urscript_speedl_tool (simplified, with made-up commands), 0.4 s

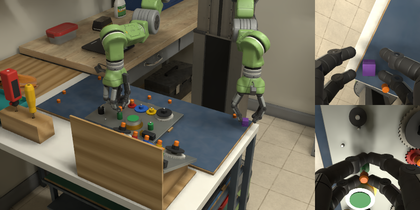R -149 721 1242, 0 100 1, 54 0 84, 0, tips 18 -5 146, 18 6 146, -18 6 146, -18 -17 146. L 307 735 1181, -2 99 -14, -99 0 14, 32, tips 18 24 147, 18 -24 147, -18 -24 146, -18 24 146. Base. Camera 793, 0 50 86, 100 1 0

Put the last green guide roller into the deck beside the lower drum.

right: speedl(in_tool([0.005, -0.002, 0.002, 0.00, 0.00, 0.00]), a=5)
right: rq_move(255)
right: set_thumb([0.000, 0.000, 0.000])
right: set_index([0.000, 0.000, 0.000])
right: set_middle([0.000, 0.000, 0.000])
right: set_ring([0.000, 0.000, 0.000])
left: speedl(in_tool([-0.002, 0.003, -0.001, 0.00, 0.00, 0.00]), a=5)
left: rq_move(191)
left: set_thumb([0.000, 0.000, 0.000])
left: set_index([0.000, 0.000, 0.000])
left: set_middle([0.000, 0.000, 0.000])
left: set_ring([0.000, 0.000, 0.000])
set_base([0.000, 0.000, 0.000])
